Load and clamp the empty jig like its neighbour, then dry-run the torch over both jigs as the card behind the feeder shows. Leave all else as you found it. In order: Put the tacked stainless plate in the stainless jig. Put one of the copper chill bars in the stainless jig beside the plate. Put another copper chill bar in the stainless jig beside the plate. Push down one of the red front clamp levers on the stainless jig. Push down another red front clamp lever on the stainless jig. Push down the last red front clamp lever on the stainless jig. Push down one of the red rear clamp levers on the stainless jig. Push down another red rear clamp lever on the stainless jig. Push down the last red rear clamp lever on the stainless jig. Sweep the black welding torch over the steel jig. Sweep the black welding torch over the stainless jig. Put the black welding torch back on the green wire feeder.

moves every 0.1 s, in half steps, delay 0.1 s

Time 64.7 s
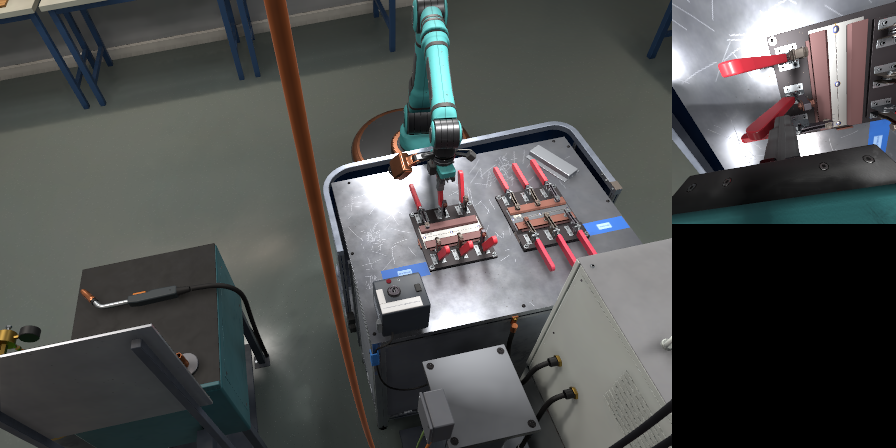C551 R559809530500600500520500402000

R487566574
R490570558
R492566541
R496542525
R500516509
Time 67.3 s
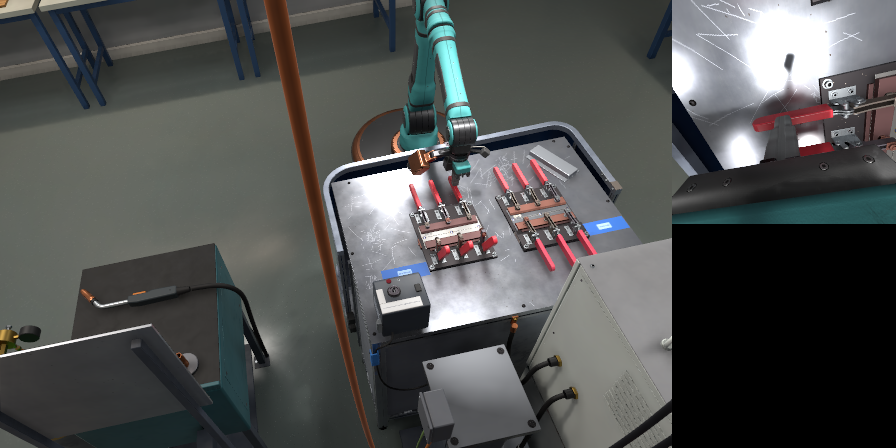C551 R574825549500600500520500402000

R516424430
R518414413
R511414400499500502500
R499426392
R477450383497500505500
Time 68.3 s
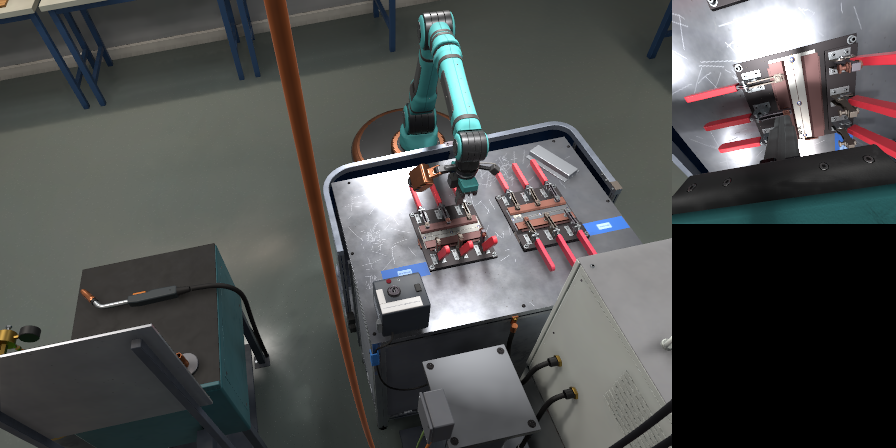C551 R569805507495600499520501402000

R444498372496500512500
R446498373497500510500
R453504377497500510500
R466510383
R488524393497500505500
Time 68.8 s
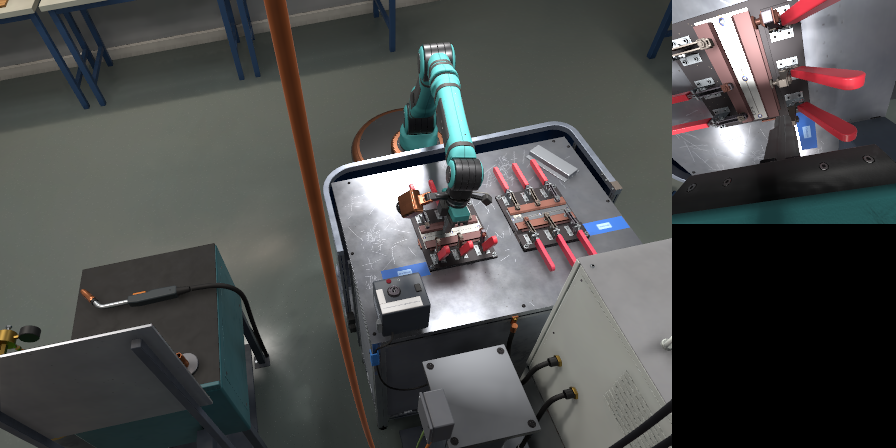C551 R557805480487599498520501402000

R503538403
R515554413
R516570425
R513574444
R510568463
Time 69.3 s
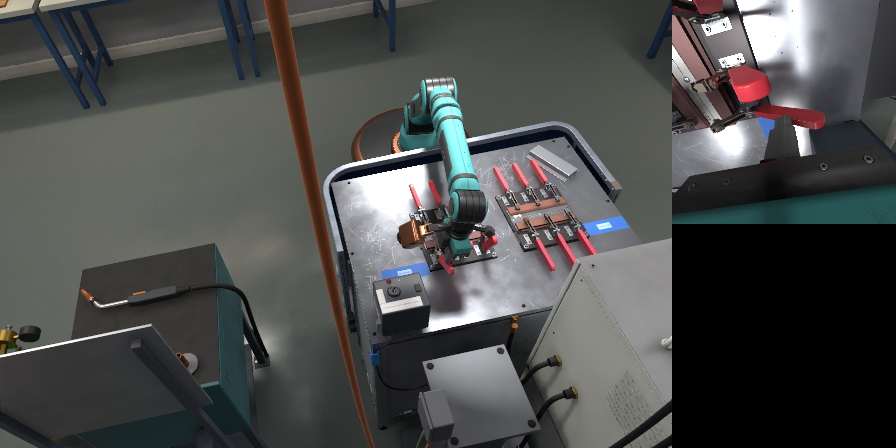C551 R556814459485599497520501402000

R507544481
R504516497
R503482524
R505454552
R508428581
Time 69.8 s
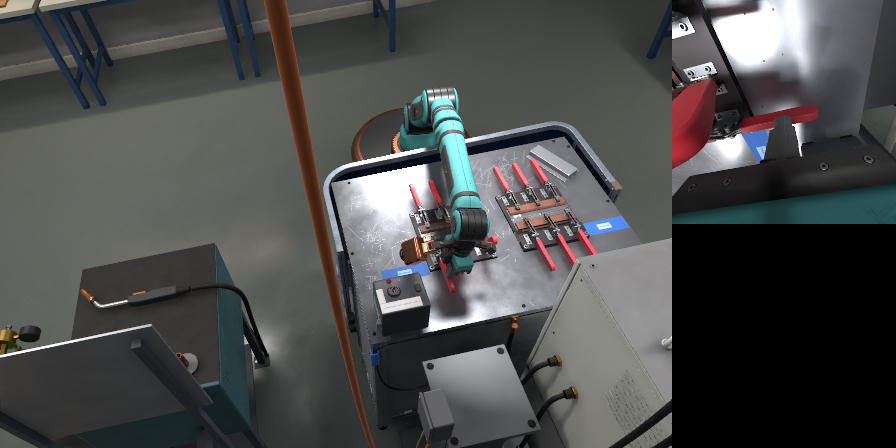C551 R557823454485599497520500402000

R511412596
R527418597501500494500
R545432584503500486500
R562462550505500478500
R571488512507500474500
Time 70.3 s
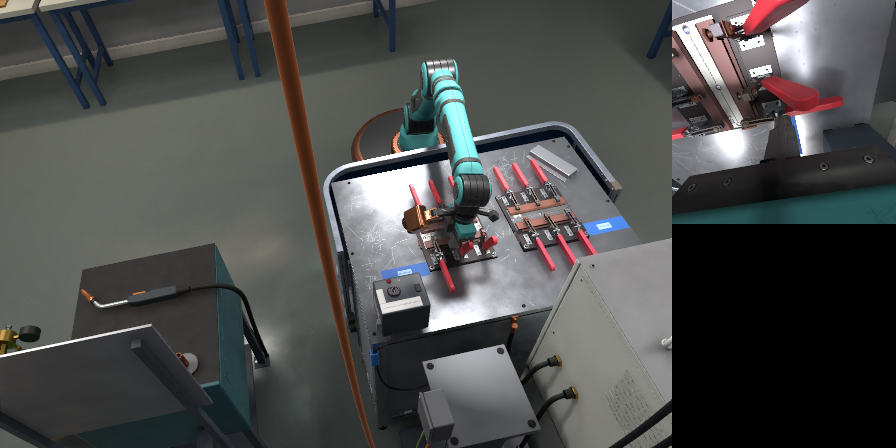C551 R562808472488599497520500402000

R560516466506500480500
R543536434
R527556422
R521570425
R514574442
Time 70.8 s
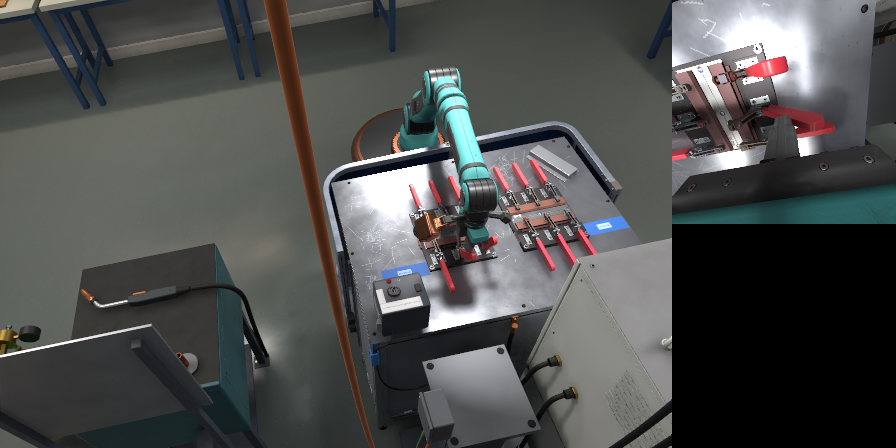C551 R573811466500600500520500402000

R509566460
R506542480
R504518497
R503482524
R504456549
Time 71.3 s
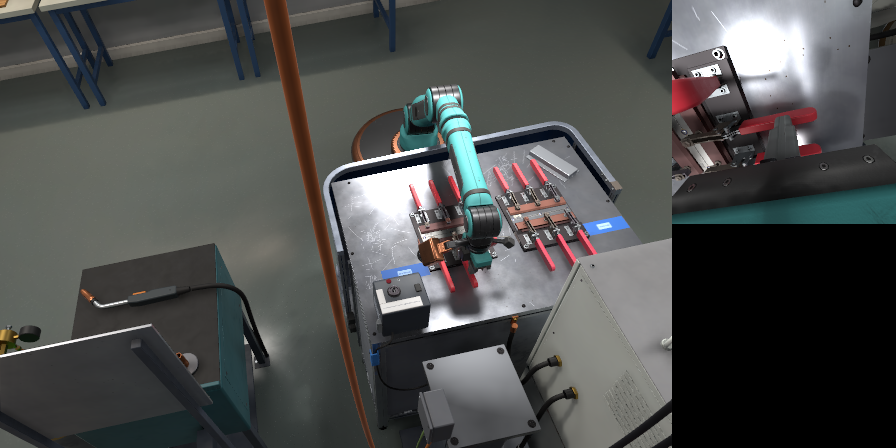C551 R575824457500600500520500402000

R505428577
R511418593
R527418597
R545430586
R566458550
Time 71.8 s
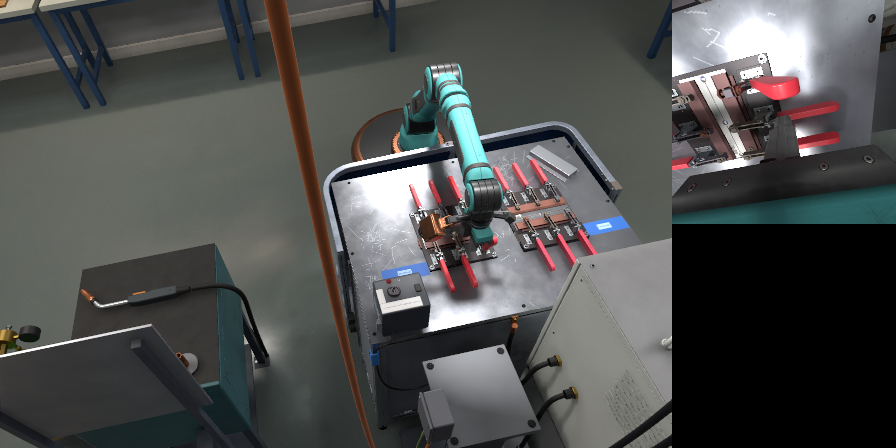C551 R577811472500600500520500402000

R575490507
R564520463
R543540434
R527554426
R518566430
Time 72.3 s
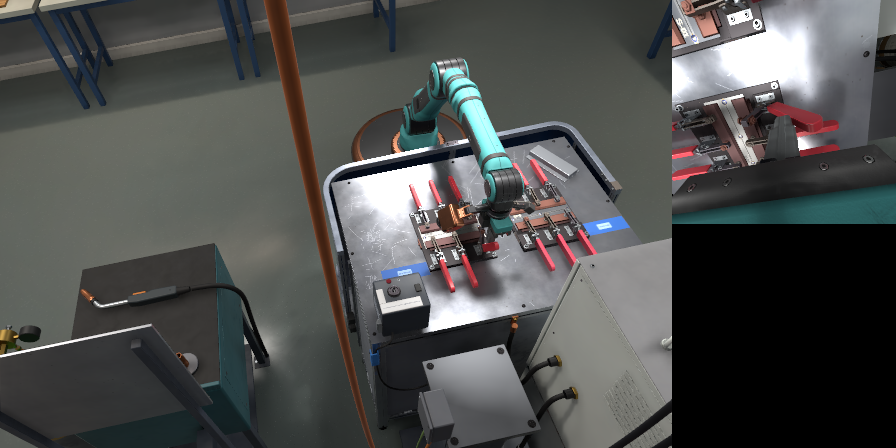C551 R589809472499600500520500402000

R511570447
R508564463
R505542482
hold
hold
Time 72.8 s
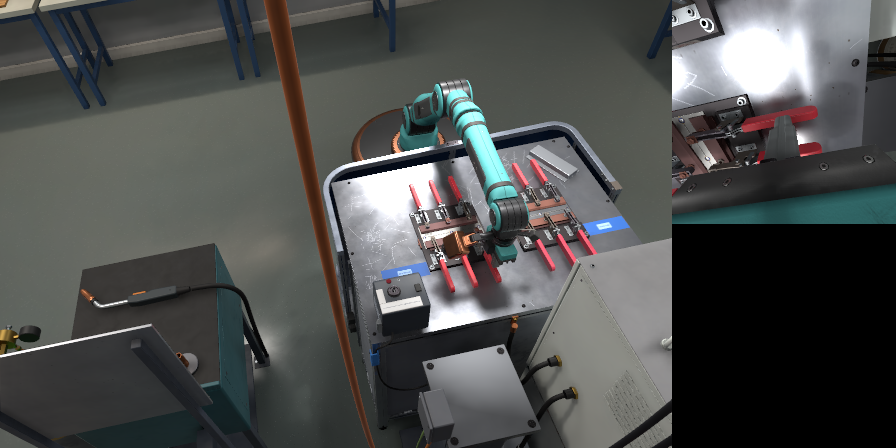C551 R592824461500600500520500402000

hold
R499466502
R497432505
R489396517
R478384534498500499510
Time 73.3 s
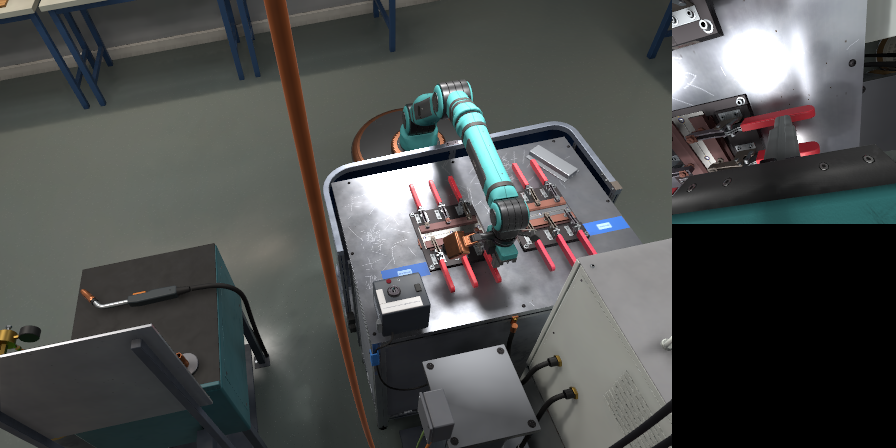C551 R592820460500600500520500402000

R461392554491500500508
R447412572484498501507
R435434588479498502500
R427452598477498502507
R420464603477498502500
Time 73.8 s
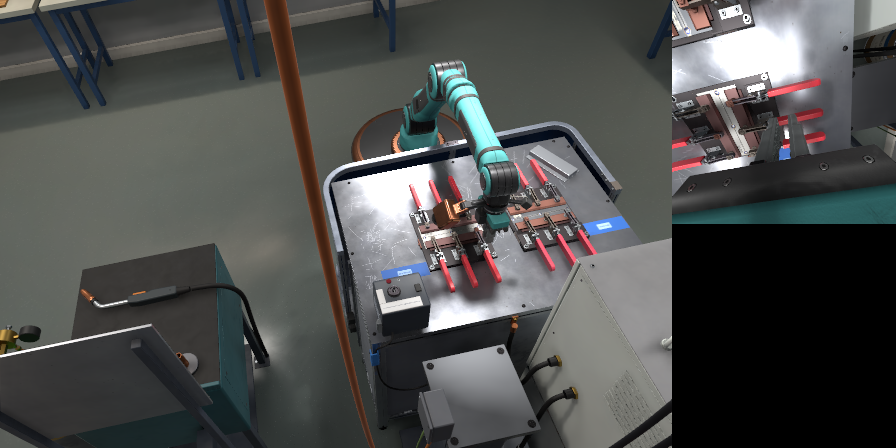C551 R582799474500600491521491403018

R419468605477498502505
R420468607479496502500
R420468607479498502506
R421468606479498502500
R421468606479498502506
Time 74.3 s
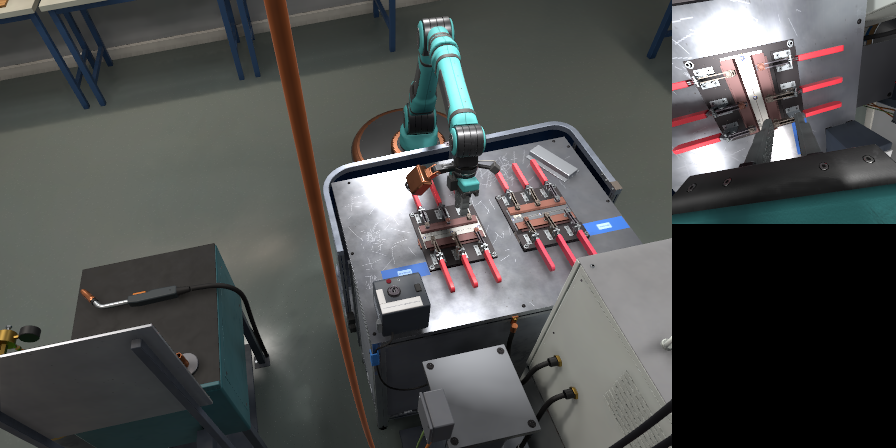C551 R567793494499597476523477405029

R421468606479498502500
R418470606479498502505
R420468607479498502500
R421468606479498502506
R421468606479498502500
